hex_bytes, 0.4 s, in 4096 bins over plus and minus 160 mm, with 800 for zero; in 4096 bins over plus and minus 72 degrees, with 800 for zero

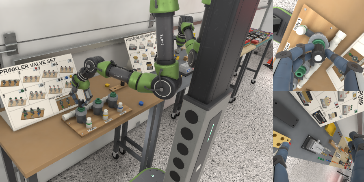R 332 531 1570, -8 71 70, -8 -71 70, 126, tips 0 -75 146, 12 74 147, -12 74 147. L -210 663 971, 0 100 0, -97 0 26, 21, tips 0 20 145, 12 -18 146, -12 -18 146. Camera 792, 5 50 86, 99 -11 0

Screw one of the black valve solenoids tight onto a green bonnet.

800800800800800800000800800800800800800800800800800801800800800800C328008768128007A3803800794805
